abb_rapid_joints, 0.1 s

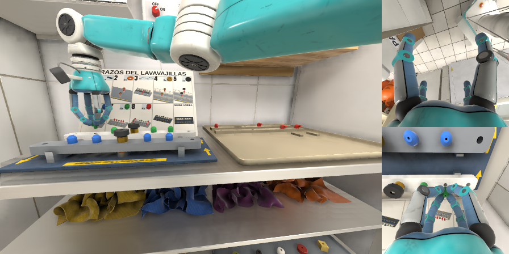R joints 97 12 -57 38 78 -98 27, 595 -28 81, 6 2 -100, 95 30 6, 11, tips 0 -12 122, 12 0 123, 0 12 122, -12 0 123. L joints 82 101 -56 136 -64 92 -32, 296 341 126, 0 0 -100, 0 -100 0, 126, tips 0 73 123, 73 0 123, 0 -73 123, -73 0 123. Torso joints 370. Base. Head -34 12. Camera 155 -52 135, 81 -55 -20, -56 -83 0
T_ROB_R: MoveAbsJ [96.9,12.2,-57.5,38.1,77.9,-97.6,26.5], vmax, fine, tool0;
T_ROB_R: g_MoveTo 11.0;
T_ROB_R: Set_thumb [0.0,-12.0,122.4];
T_ROB_R: Set_index [11.8,0.0,123.3];
T_ROB_R: Set_middle [0.0,12.4,122.0];
T_ROB_R: Set_ring [-12.3,0.0,123.1];
T_ROB_L: MoveAbsJ [81.8,100.5,-56.0,136.4,-64.2,92.3,-32.5], vmax, fine, tool0;
T_ROB_L: g_MoveTo 126.1;
T_ROB_L: Set_thumb [0.0,72.7,123.1];
T_ROB_L: Set_index [72.8,0.0,123.1];
T_ROB_L: Set_middle [0.0,-72.8,123.1];
T_ROB_L: Set_ring [-72.8,0.0,123.1];
Set_torso [370.0];
Set_base [0.0,0.0,0.0];
Set_head [-34.3,11.6];

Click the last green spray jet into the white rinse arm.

T_ROB_R: MoveAbsJ [97.3,11.3,-57.4,36.1,77.8,-97.1,25.6], vmax, fine, tool0;
T_ROB_R: g_MoveTo 0.0;
T_ROB_R: Set_thumb [0.0,0.6,115.2];
T_ROB_R: Set_index [-8.1,-0.5,111.5];
T_ROB_R: Set_middle [0.0,-4.6,112.0];
T_ROB_R: Set_ring [7.7,-1.0,111.1];
Set_base [-0.3,0.0,0.0];
